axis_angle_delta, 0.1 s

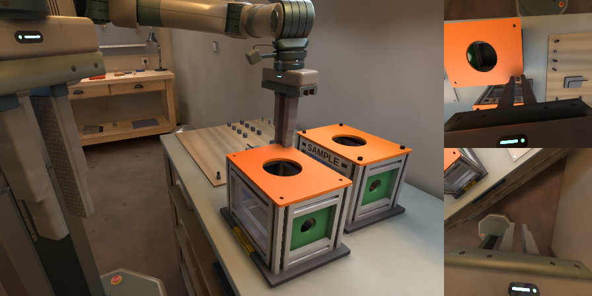R 466 -280 273, 0 0 -100, 0 -100 0, 20. L 625 167 185, 0 0 -100, -72 69 0, 17. Base. Camera 671 -416 422, -30 86 -41, 95 32 -3

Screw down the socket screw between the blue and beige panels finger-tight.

right position: 0.0 0.0 0.0
left position: -0.1 0.0 0.0; rotation: 0.00 0.00 1.00 33.5
base: 0.0 0.0 0.0
